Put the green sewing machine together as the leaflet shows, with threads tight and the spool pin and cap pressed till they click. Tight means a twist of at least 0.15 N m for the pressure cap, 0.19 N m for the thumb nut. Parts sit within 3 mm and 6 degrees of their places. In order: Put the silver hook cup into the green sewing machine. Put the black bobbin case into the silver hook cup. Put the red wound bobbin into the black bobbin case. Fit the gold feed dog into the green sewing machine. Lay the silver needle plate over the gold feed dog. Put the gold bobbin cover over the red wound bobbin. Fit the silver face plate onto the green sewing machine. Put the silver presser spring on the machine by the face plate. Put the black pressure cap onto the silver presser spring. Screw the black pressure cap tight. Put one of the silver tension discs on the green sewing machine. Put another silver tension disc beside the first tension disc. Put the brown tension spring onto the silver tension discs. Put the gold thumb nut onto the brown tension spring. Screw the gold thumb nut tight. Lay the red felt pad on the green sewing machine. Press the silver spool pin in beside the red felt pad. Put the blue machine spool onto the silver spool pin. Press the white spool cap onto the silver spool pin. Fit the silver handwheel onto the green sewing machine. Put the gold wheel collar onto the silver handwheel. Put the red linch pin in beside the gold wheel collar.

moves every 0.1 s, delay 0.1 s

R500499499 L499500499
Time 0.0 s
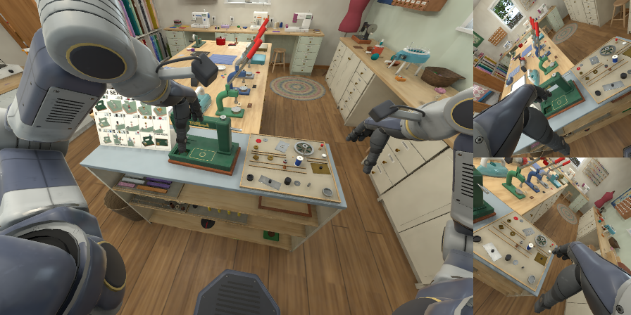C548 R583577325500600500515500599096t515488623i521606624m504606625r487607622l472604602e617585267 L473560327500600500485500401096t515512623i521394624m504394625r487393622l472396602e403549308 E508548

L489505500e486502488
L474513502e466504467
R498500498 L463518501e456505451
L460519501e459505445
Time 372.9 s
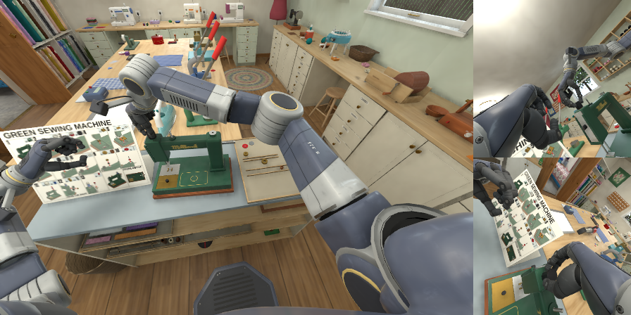C549 R426589354499600500427500568017t515527624i523556625m506562625r490543556l478542551e523552323 L388589332568541561471591471012t517472606i517434608m506457574r490460566l479461559e396613246 E489550

R502499501500519499500
R503499501500519499500
R503499501500519500500
R503499501500518500500e486493492
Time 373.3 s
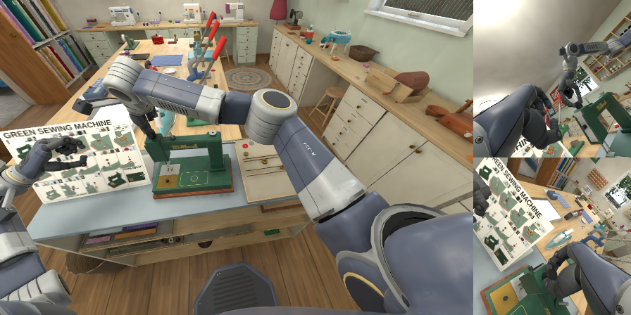C549 R426588354500600500449500586017t515527624i523557625m506562625r490543556l478542551e518550321 L388589332568541561471591471012t517472606i517434608m506457574r490460566l479461559e396613245 E489550

R503499501500518499500e484493490
R503499501500519499500e482495488
R503499500500519500500
R503499500500519500500
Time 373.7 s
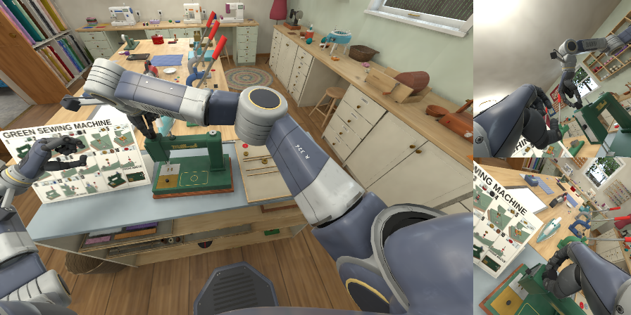C549 R426588355500600500471500596017t515527624i523557625m506562625r490543556l478542551e513547318 L388588332568541561471591471012t517472606i517434608m506457574r490460566l479461559e396612245 E489550

R503499500500518499500t501523492i499490496m500488495
R502499500500518499500t501526491i498489496m499487495
R503499500501519500500t500524492i498491496m499488495
R503499500501518500500t500521493i498493497m499490495
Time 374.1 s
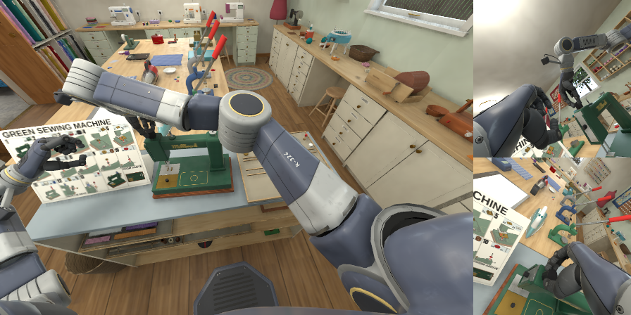C549 R426588355500600500503500600017t515527624i523556625m505563625r490543556l478542551e502547310 L388588332568541561471591471012t517472606i517434608m506457574r490460566l479461559e396613245 E489550

R503499500500514500500t501520494m500490496
R504499500500510500500t501522493i499492497m500489495
Rt501520494i499493498m500490496
Rt502523493i499492497m500489495
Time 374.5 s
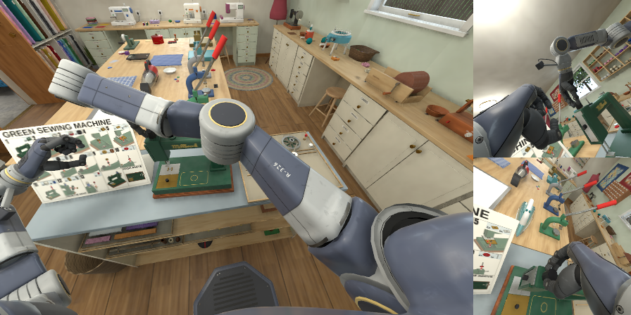C549 R426588355500600500518500598017t514527624i524556625m506563625r490543556l478542551e497547305 L389588332568541561471591471012t517472606i517434608m506457574r490460566l479461559e396613246 E489550

R503499499t502525491i498491496m500487494
Rt502528490i498489496m500486494
Ri498490496
hold
Rt501520494i498493498m499490496
Rt500506499i499498499m500497499
Rt500499500i500501500m500501500
Rt500498500i500502500m500502500
Rt500497500i500503500m500504500
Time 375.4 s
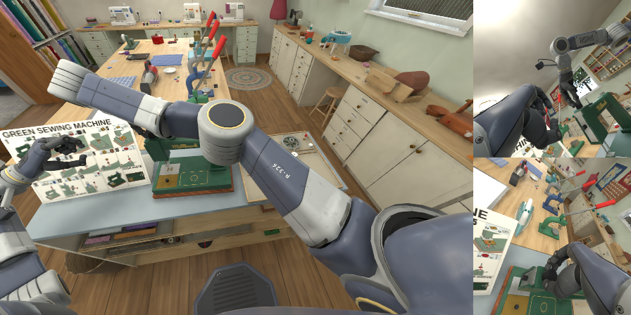C549 R426588356500600500519500598021t515524625i525557625m506564625r490543556l478542551e497547305 L389588332568541561471591471012t517472606i517434608m506457574r490460566l479461559e396613245 E489550

Rt500497500i500505500m500505500
R502499498t500494500i500514500m500507500r500499502l500499501
Rr500498506l501498505
Rt500499500i499509500r500498505l500498504
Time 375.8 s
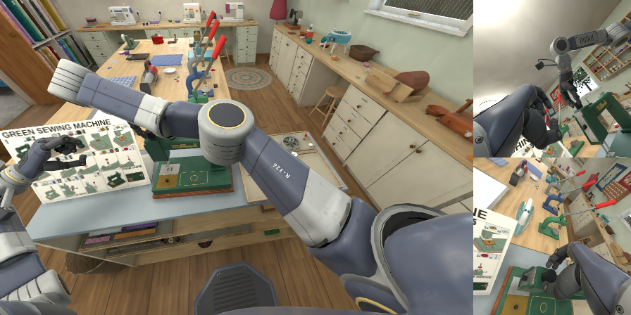C549 R426588355500600500518500598036t515519625i524569625m506571625r490542558l478541552e497547304 L388588332568541561471591471012t517472606i517434608m506457574r490460566l479461559e396613245 E489550

Rt500502500r501498504l501498506
R502499498500499500500r501498504
R502499499500496500500t500502500l501500504
R502499499500492500500r500500502l500500502
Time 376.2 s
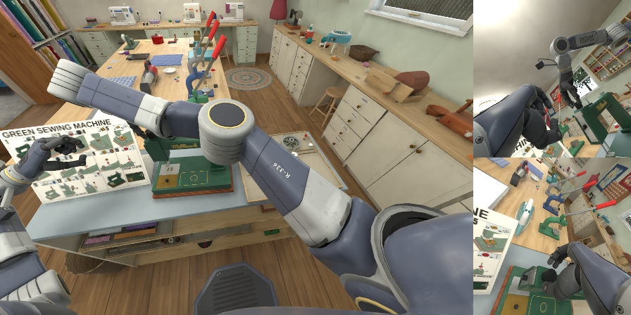C549 R426588355500600500516500599036t515521625i524572625m506572625r491539564l479539558e497547305 L388588332568541561471591471012t517472606i517434608m506457574r490460566l479461559e396613245 E489550

R503500498500487500500r499501501
R502500498500483501500r499501501e521498518
R502499498500482501500r500501502
R502498498500482500500
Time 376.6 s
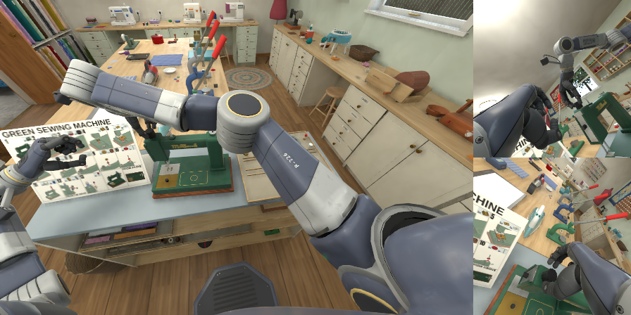C549 R426587355500600500493500600035t515522625i524572625m506572625r490540565l479539559e506546313 L388588332568541561471591471012t517472606i517434608m506457574r490460566l479461559e396613245 E489550

R501498498500482500500r500500501
R501499498500482500500
R501500498499481500500
R502500499499481501500
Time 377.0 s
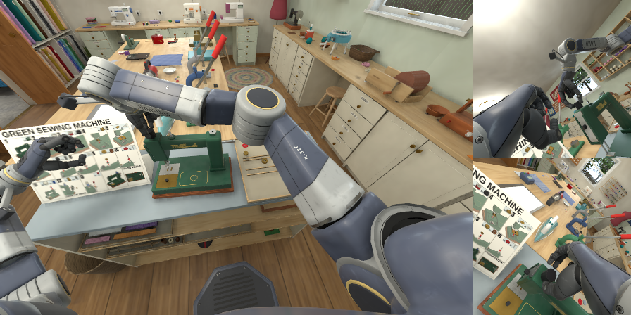C549 R426587355501600500465500594035t515522625i524572625m506572625r490540566l479539559e513547318 L388588332568541561471591471012t517472606i517434608m506457574r490460566l479461559e396612245 E489550

R502499499500482501500
R502499498500482500500
R501499498500482500500e510504506
R501500498500482500500e510503505
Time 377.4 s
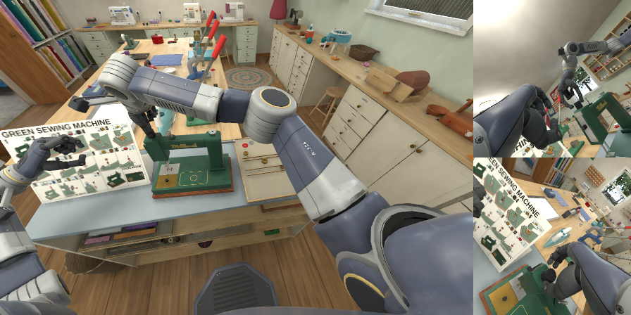C549 R426588355500600500440500580035t515522625i524572625m506572625r490540566l479539559e519550321 L388588332568541561471591471012t517472606i517434608m506457574r490460566l479461559e396613245 E489550

R501499498500482501500
R502500499500482500500
R502499499500482500500
R502499498500482501500
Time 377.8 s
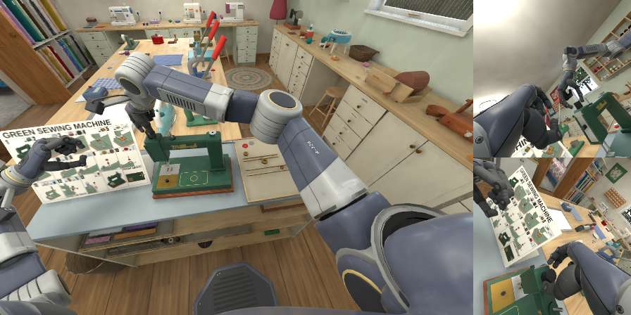C549 R426588354500600500421500561035t515522625i524572625m506572625r490540566l479539559e523553323 L388588332568541561471591471012t517472606i517434608m506457574r490460566l479461559e396613245 E489550

R502499498500482501500
R502500498500482500500
R502500498500482500500
R501499498500482500500
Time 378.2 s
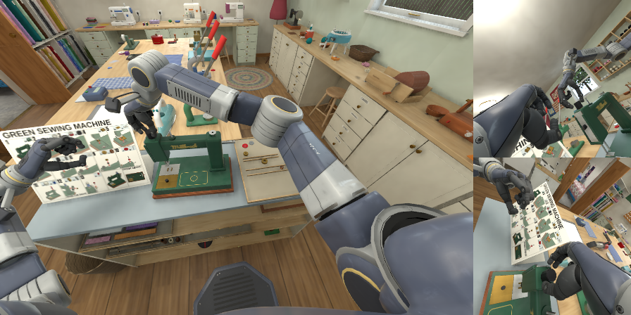C549 R426588354500600500408500540035t515522625i524572625m506572625r490540566l479539559e524555324 L388588332568541561471591471012t517472606i517434608m506457574r490460566l479461559e396613245 E489550

R502500498500482500500
R502500498500482500500e492499497
R502500498500482500500 Le499500500
R502499498500482500500
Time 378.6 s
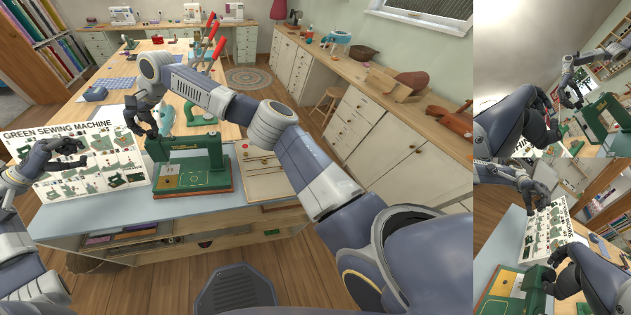C549 R426589354500600500401500510035t515522625i524572625m506572625r490540566l479539559e520557322 L388589332568541561471591471012t517472606i517434608m506457574r490460566l479461559e396613245 E489550

R502500499500486500500
R502498499500490500500
hold
R502499498
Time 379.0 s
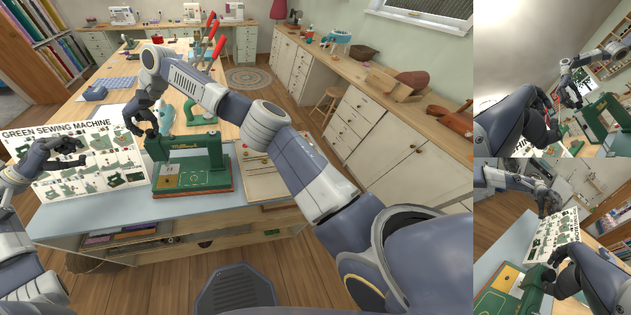C549 R426588354500600500400500494035t515522625i524572625m506572625r490540566l479539559e517556321 L388588332568541561471591471012t517472606i517434608m506457574r490460566l479461559e396612245 E489550

hold
hold
Rt500506500i500496500m500495500
hold
Rt500501500i500496500
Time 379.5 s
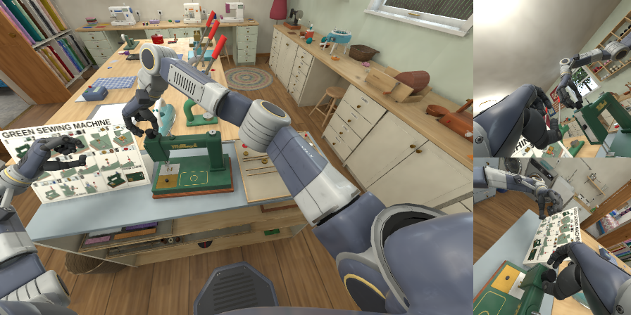C549 R426588354500600500400500494032t515523625i524570625m506570625r490540566l479539559e517556321 L388588332568541561471591471012t517472606i517434608m506457574r490460566l479461559e396612245 E489550

Ri500496500m500495500
Ri500496500m500495500
Ri500496500m500495500
Ri500496500m500495500
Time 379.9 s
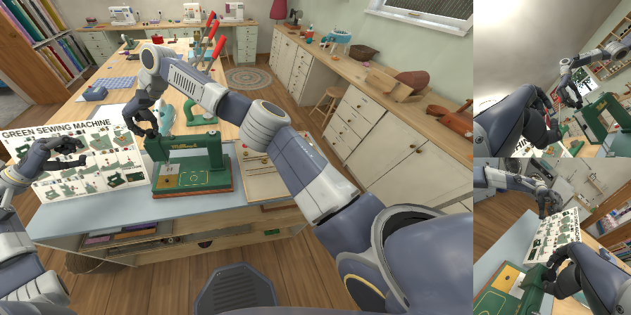C549 R426588354500600500400500494026t515522625i524564625m506563625r490540566l479539559e517556321 L388588332568541561471591471012t517472606i517434608m506457574r490460566l479461559e396612245 E489550

Ri500496500m500495500
Ri500496500m500501500
Ri500495500m500501499
Ri500495500
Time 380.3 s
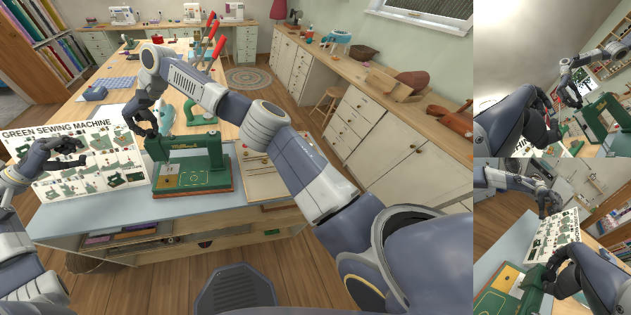C549 R426588354500600500400500494024t515522625i524560625m506563626r490540566l479539559e517556321 L388588332568541561471591471012t517472606i517434608m506457574r490460566l479461559e396612245 E489550

Ri500495500
Rt500505500i500499500m500499500
Rt501514497i499496498m500495498r500500498l500500499
Rt502523494i498492496m500491496r500500497l501500497
Rt503528491i497488495m499488495
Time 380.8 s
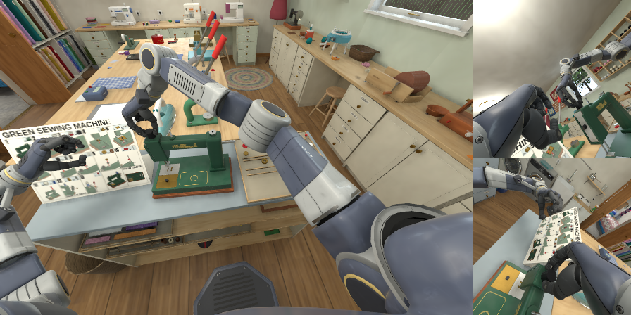C549 R426588354501600500400500494021t515524625i524558626m506562625r490540566l479539559e517556321 L388588332568541561471591471012t517472606i517434608m506457574r490460566l479461559e396612245 E489550

R501499499500504501500t502526491r500500497l501501497
R501498499501509501500t501526491i498487495m499487495r500500497l501501497
R501498500501513500500t502529490i498486494m500487494
R500498500500516500500m500486494r500500497l500500498e508496503
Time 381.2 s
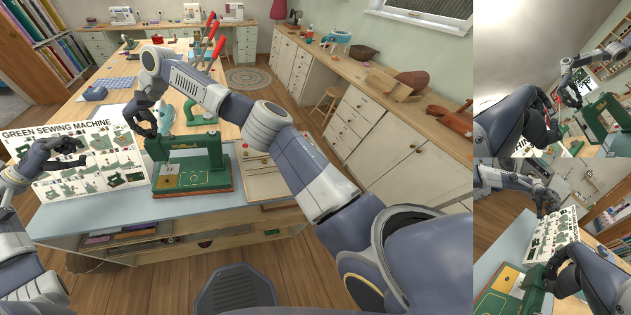C549 R426588354500600500400500503018t515526624i524557625m505562625r490540561l479540555e520557322 L388588332568541561471591471012t517472606i517434608m506457574r490460566l479461559e395612245 E489550

R500498500500518500500i497487495l500500498
R500498500500518501500r500501497l500500498
R501498501500518501500
R501498501500518500500
